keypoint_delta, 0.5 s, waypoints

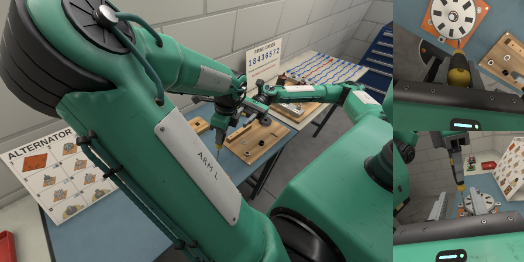R 167 462 514, -67 5 -74, -74 0 67, 42. L 89 462 428, 0 100 -1, 46 1 89, 31. Base. Camera 700, 1 71 70, 100 -1 0

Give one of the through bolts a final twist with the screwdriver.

R499500500 L500505501494499458502499538 B500500500
